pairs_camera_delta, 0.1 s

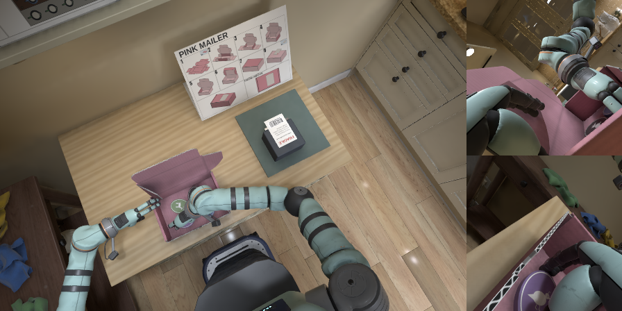R -171 240 1029, -1 28 96, -89 44 -14, 66, tips 13 0 104, 17 75 107, 3 83 105. L -279 184 948, 51 -13 85, -64 60 48, 81, tips 12 10 103, 18 -89 104, 3 -90 106. Base. Camera 1940, 0 -27 -96

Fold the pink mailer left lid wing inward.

R: position x=+2 y=+1 z=+6 rotation rx=+0.6 ry=+0.9 rz=-0.4 grip=-15 thumb thumb_x=+0 thumb_y=+5 thumb_z=+0 index index_x=+0 index_y=-10 index_z=+0 middle middle_x=+0 middle_y=+0 middle_z=+0 | L: position x=+2 y=-2 z=+1 rotation rx=-0.1 ry=-0.1 rz=+0.0 grip=-1 thumb thumb_x=+0 thumb_y=-1 thumb_z=+0 index index_x=+0 index_y=+0 index_z=+0 middle middle_x=-1 middle_y=+0 middle_z=+0 | base forward=+0 left=+0 turn_left=+0.0
